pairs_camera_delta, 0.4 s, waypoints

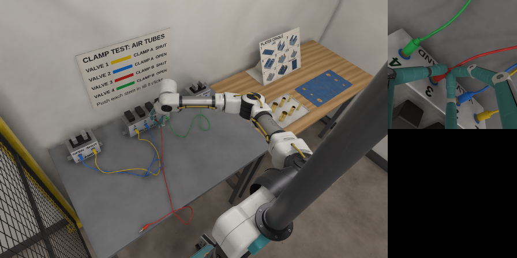R -194 -28 1336, -27 50 82, -56 61 -56, 2, tips 0 -15 198, 3 2 200, -4 0 200. Base. Camera 1955, 8 -62 -78

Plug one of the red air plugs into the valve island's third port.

position x=+0 y=+0 z=-3 rotation rx=+0.4 ry=-0.5 rz=+0.0 grip=+15 thumb thumb_x=+0 thumb_y=+9 thumb_z=-2 index index_x=-19 index_y=-11 index_z=-9 middle middle_x=+20 middle_y=-9 middle_z=-9 | base forward=+0 left=+0 turn_left=+0.0
